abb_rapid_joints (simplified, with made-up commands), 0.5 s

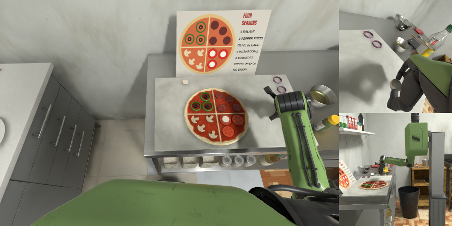R joints 4 34 101 -89 67, 460 -433 995, 0 0 -100, 43 -90 0, 14, tips 17 26 106, 18 66 108, 6 44 65, -10 42 57. Torso joints 887. Camera 114 4 1623, 47 3 -88, 7 -100 0
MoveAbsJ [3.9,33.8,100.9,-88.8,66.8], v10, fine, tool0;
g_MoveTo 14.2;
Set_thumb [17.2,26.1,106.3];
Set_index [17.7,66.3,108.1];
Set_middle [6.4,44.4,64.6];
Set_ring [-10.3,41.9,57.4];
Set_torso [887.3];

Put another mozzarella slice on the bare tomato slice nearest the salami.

MoveAbsJ [-1.6,28.7,111.1,-85.2,53.5], v150, fine, tool0;
g_MoveTo 0.0;
Set_thumb [17.0,28.2,105.0];
Set_index [18.5,61.2,106.4];
Set_middle [6.4,44.5,64.6];
Set_ring [-10.2,41.5,57.7];
